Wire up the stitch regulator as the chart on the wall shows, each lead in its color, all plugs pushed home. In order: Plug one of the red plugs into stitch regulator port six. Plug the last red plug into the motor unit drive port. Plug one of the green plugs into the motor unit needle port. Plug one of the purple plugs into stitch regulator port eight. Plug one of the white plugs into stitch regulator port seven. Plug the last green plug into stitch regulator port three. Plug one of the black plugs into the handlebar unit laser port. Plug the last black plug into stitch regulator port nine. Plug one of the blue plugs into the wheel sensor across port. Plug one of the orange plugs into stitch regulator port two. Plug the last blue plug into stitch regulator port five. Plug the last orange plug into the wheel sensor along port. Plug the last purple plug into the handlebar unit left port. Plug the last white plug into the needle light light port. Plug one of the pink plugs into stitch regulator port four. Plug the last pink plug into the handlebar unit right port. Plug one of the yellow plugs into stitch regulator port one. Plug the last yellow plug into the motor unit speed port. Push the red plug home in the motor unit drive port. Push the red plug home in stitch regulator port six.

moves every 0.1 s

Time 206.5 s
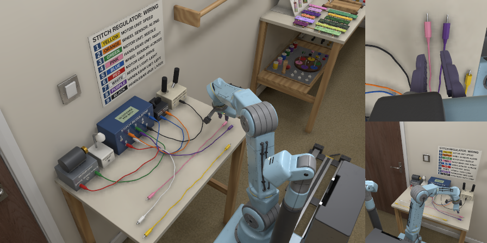C542 R545757537516595526585500447020e559681450

R516511496500514500500
R513510496500512500500
R511508497500509500500
R508505497500506500500
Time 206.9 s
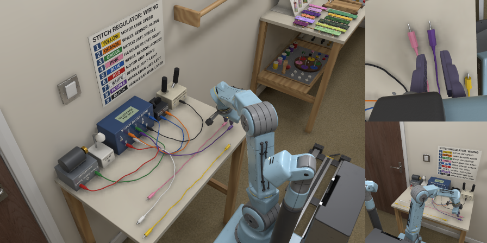C542 R550761535520595523575500434020e559681450

R504503498500504500500
hold
R500501500
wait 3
R501501501
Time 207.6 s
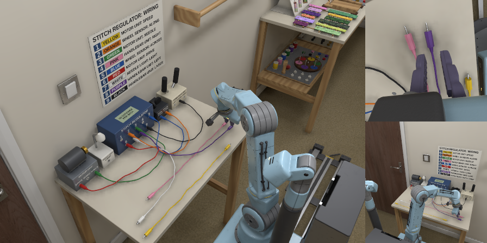C542 R551761535521595523573500432020e559681450

R501503501
R501504501
R500505501
R501506501
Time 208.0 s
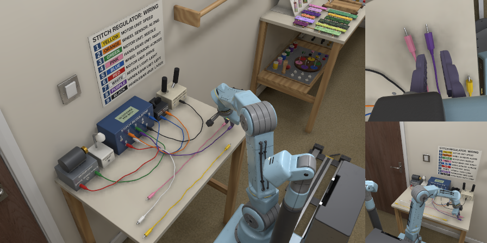C542 R551763535521595523573500432020e559681451

R501506501
R501505501
R501505502
R502506501
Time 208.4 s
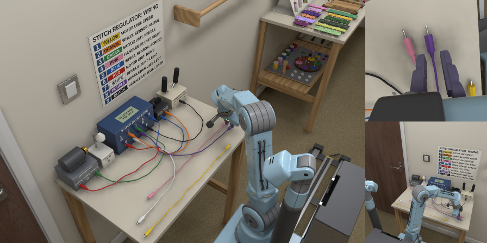C542 R552765536521595523573500432020e558681453

R502506501
R501505501
R501505502
R501506501
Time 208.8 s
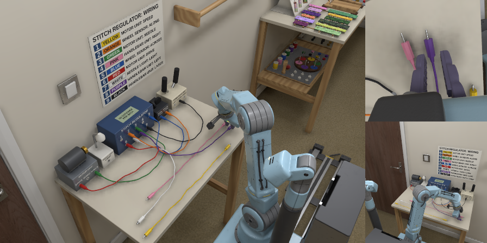C542 R552768536521595523573500432020e557682454

R501506501
R501505502
R501505502
R501505501
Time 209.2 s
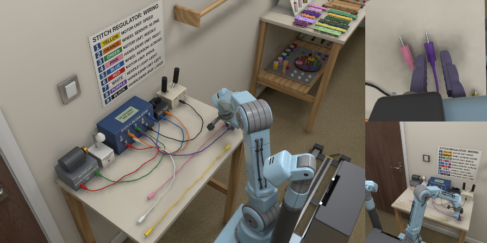C542 R553770537521595523573500432020e556682455

R501505501
R500504501
R500503501
hold
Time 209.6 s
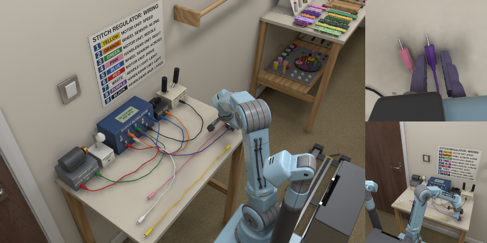C542 R553772538521595523573500432020e556683456

hold
R500500500500500500480
hold
hold
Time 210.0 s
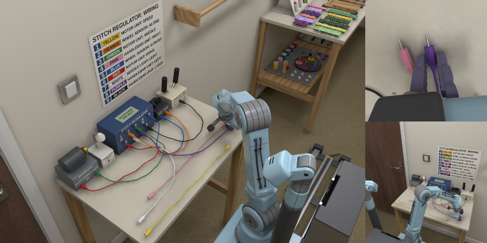C542 R553772538521595523573500432013e556683456

hold
hold
hold
R499497499
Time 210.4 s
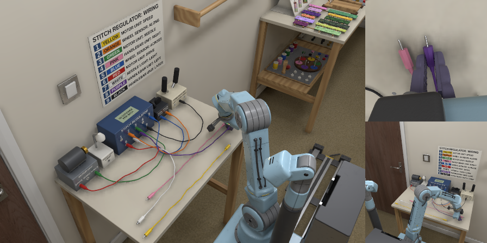C542 R553772538521595523573500432012e556683456

R498493499
R498487498500499500500
R497482498500497500500
R495476499500494500500
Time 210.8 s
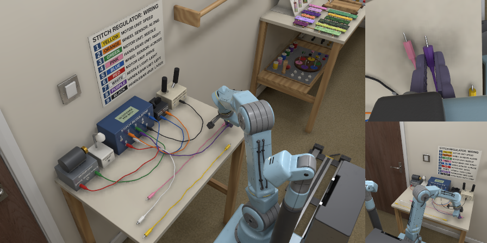C542 R552765537520595524575500434012e557682454

R491473500499491499500
R486474504500487499500
R481478510500484500500
R480482512500484501500
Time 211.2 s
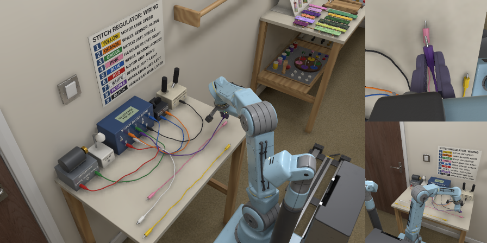C542 R545755540515595527587500451012e559681451

R480487512500484500500
R479491512500483500500
R480496511500483500500
R481499509500483500500
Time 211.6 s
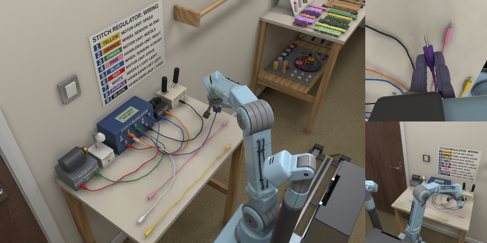C542 R536751545508595529597499475012e557682454

R482500508501483500500
R483501508500483501500
R484501508500483501500
R485501508500483500500
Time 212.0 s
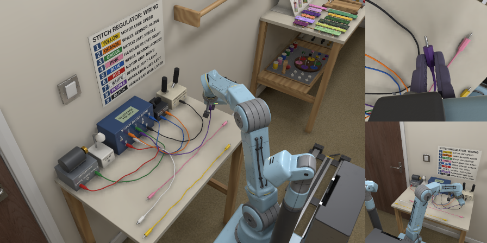C542 R529752548500595531600500501012e555683457

R485500508500483500500
R485500507500484500500
R485500507501484500500
R485501507500483500500
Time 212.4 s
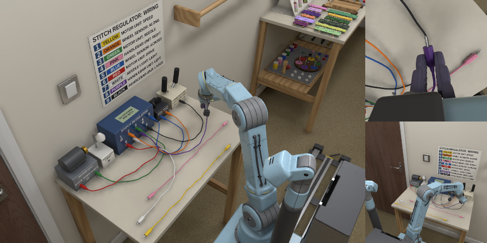C542 R522752552493595530597499526012e554684461

R485501508500483501500
R484501508500483501500
R484502509500483500500
R486505509500484500500
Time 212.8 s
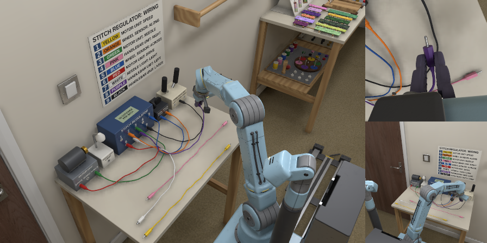C542 R515753556485595527587500550012e553687467

R487507508500483500500
R487509507500483500500
R485511507500483500500e501508517
R484514509500483501500
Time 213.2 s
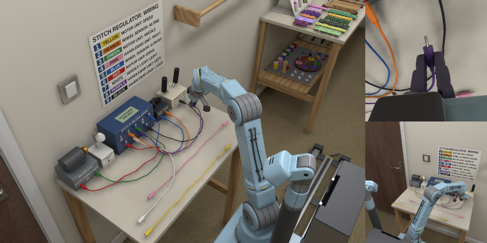C542 R509757559479595522571500571012e552690474

R484517510500485501500
R481519511501489500500
R480518512501495500500
R482516511500498500500
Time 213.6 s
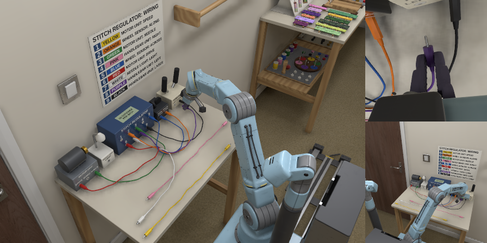C542 R501765564476595519561500580012e549696483

R487513509
R491509507
R494505505
R497502502
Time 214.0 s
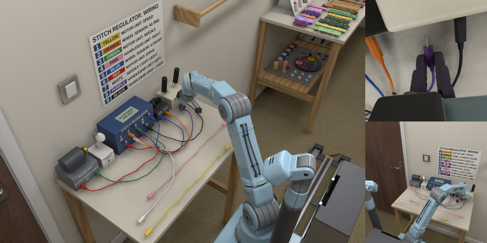C542 R498769567476595519560500580012e546699487

R499500500
hold
hold
R499500501
R498499502
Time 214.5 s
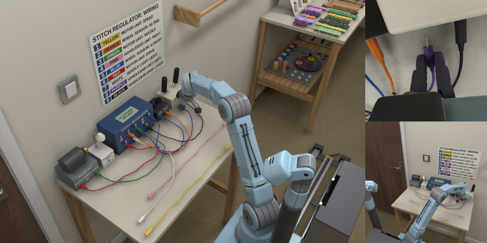C542 R497769567476595519560500580012e546700487

R497499503
R497500503
R497501503
R497500503
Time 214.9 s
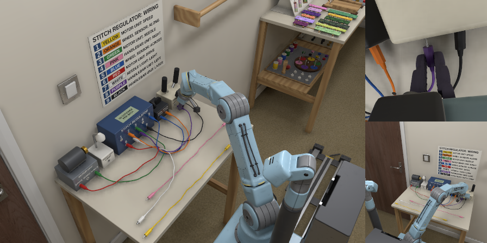C542 R496769569476595519560500580012e545701488

R496499503
R496500503
R497500503
R498500503
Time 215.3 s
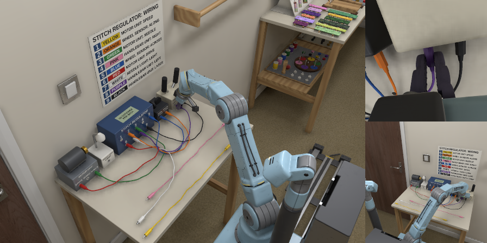C542 R494768570476595518560500580012e544702489

R498501503
R498501503
R497501503
R497501503
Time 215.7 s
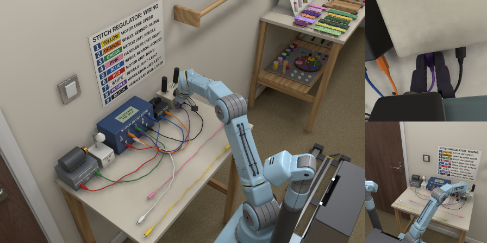C542 R494768570476595518560500580012e543703490

R497501503
R497501504
R496501504
R495500504
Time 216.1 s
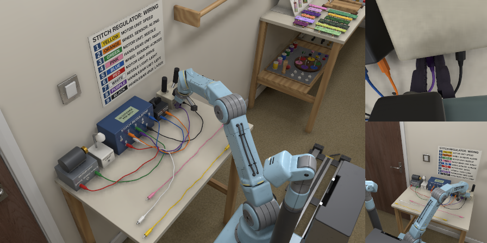C542 R493768571476595518560500580012e543704491

R496500504
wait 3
R499500502
R500501501
R501501501
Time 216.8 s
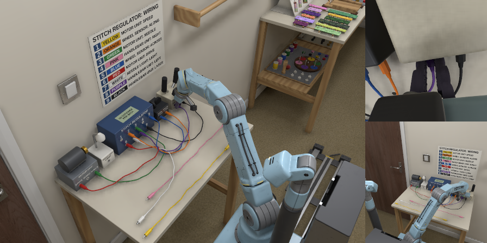C542 R493768571476595518560500580012e542704491

R501501500
hold
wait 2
R501500500500500500514
R500500499500500500508
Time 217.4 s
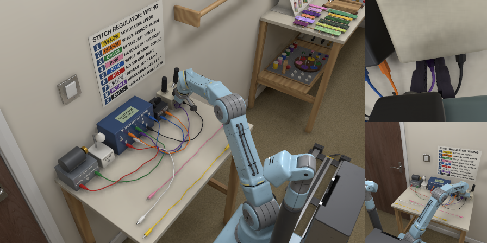C542 R493768571475595519560500580012e543704491

hold
R500500500
hold
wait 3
R501496499
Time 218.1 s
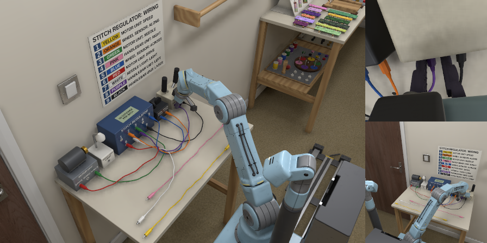C542 R493768571475595519560500580020e543703491

R502491498
R505485497
R507482495
R510477487500499500500
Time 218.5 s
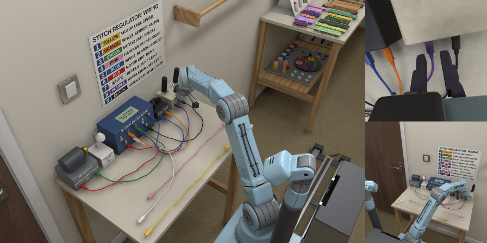C542 R495761569475595519560500580020e544701488

R511474478500497500500
R509476468500493500500
R506481460500490501500
R504485455500489501500
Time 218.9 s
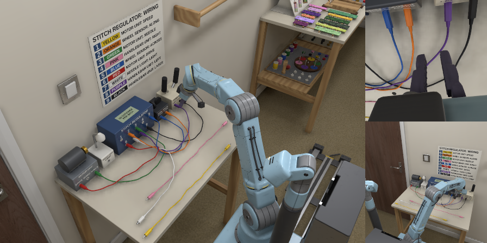C542 R498752553472595517551500586020e551692476

R502490454500488501500
R499494454500487501500
R496495454500486500500
R493496453500486500500
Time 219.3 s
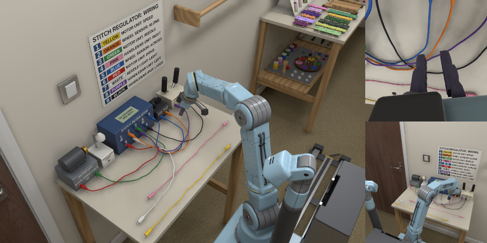C542 R497749533469594511532500595020e556684462

R490496453500486501500
R488497453500486501500
R486498452500485500500
R486499454500485500500
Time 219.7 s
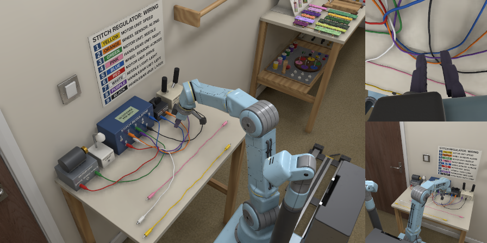C542 R491748513466594504511499599020e559681451

R487499456499486501500
R487498456499486501500
R487497455500485501500
R487499454500485501500
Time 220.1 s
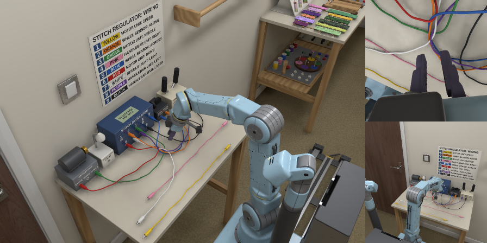C542 R485747493465593497489500599020e561679443

R489500453500485501500
R489501453499485501500
R489502453499485501500
R490503453499484501500
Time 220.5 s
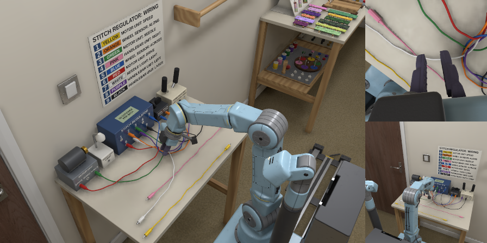C542 R480748473465593488467500594020e563678436

R490504453499484501500
R489505454499484501500
R489505455499484502500
R489506455499485502500
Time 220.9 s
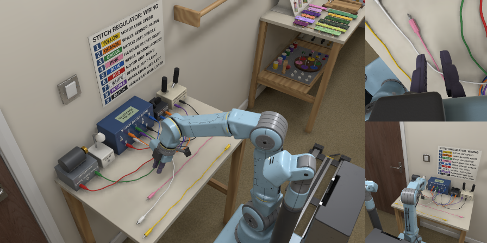C542 R475750452467592479445500583020e563678434

R489506455499485501500
R488508455499485501500
R487510455499486501500
R489513459499488500500
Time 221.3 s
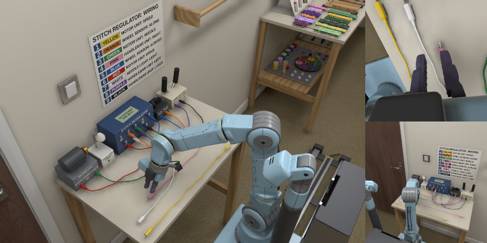C542 R469754433472591471428500569020e560679435

R491515465500489500500
R492515473500492500500
R494513480500494500500
R496509487500496500500
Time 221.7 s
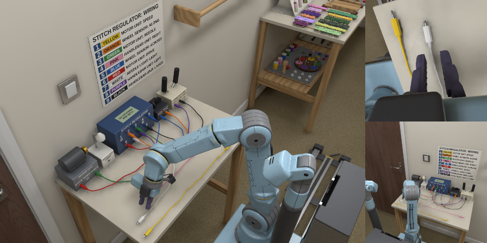C542 R466760422476592468420500560020e553680438

R497506492500497500500
R498503496
hold
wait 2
R500502500
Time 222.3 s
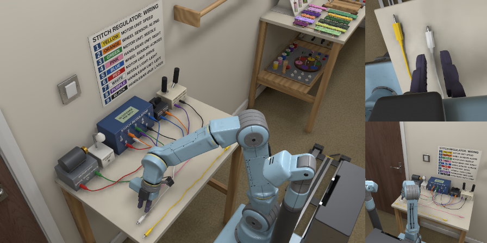C542 R465761420476592467419500559020e551680439

R500503500
R499504499
R499505498
R499506498
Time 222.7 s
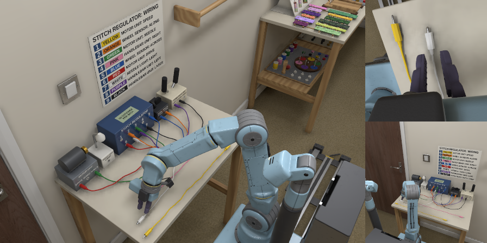C542 R465763420476592467419500559020e550681439

R500505498
R499505499
R499505499
R499505499
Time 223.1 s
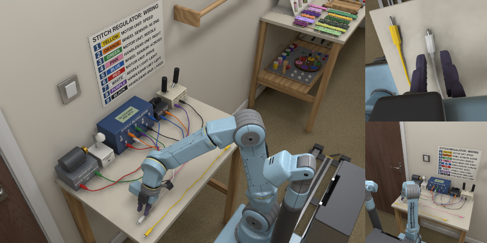C542 R464765419476592467419500559020e549681440

R499505498
R499506498
R499506498
R498506498
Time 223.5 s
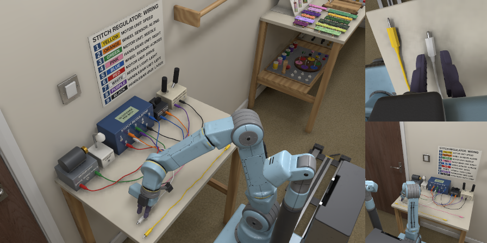C542 R464768418476592467419500559020e547681441

R498506498
R499506498
R499505498
R499505498
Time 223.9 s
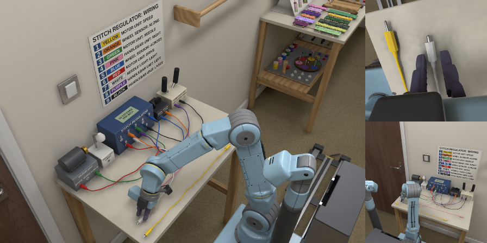C542 R463770417476592467419500559020e545682441

R499505499
R499504499
R499502499499500501500
hold
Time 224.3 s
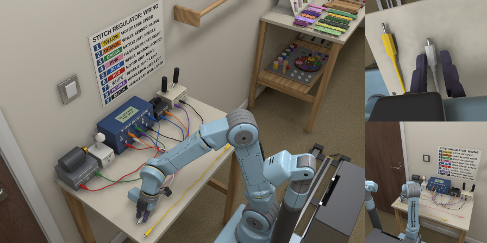C542 R463772417476591467419500559020e544682442

hold
R500500500500501500480
hold
hold
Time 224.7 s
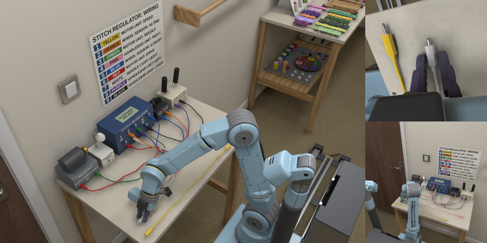C542 R463772417475591467420500560013e544682442

hold
hold
hold
R500497501
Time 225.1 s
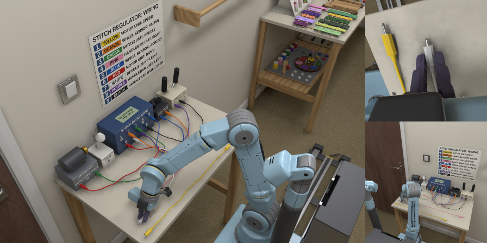C542 R463772417475591467420500560012e544682442

R500493501
R500487501
R499482502500501500500
R497477505500503500500
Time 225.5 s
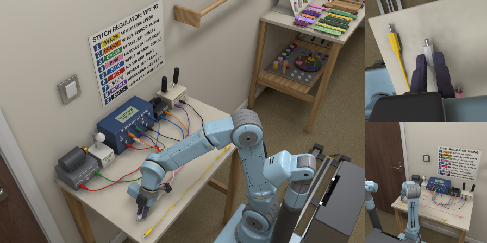C542 R462765418475591467420500561012e547681440

R495473508500505500500
R490472512500509499500
R485473517500513499500
R481477520500516500500
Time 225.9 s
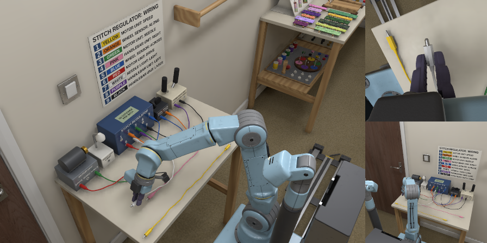C542 R457753424471591472431500573012e550681439

R480482521500517501500
R481489522500517500500
R483493521500517500500
R486497520500516500500
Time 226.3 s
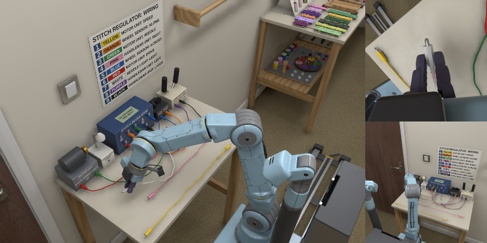C542 R450749434464591480452500588012e547681440

R488500519501517500500
R490501519501517500500
R491501519500517500500
R493502519500517500500
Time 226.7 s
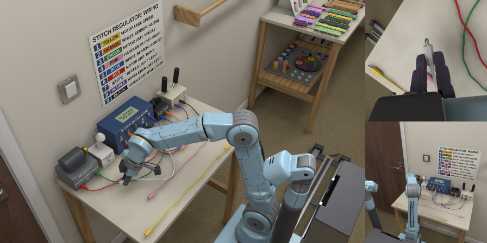C542 R445749442461591490476500597012e545682441

R493502517500516500500
R493501516500516500500
R493502518500517500500
R494502518501517500500
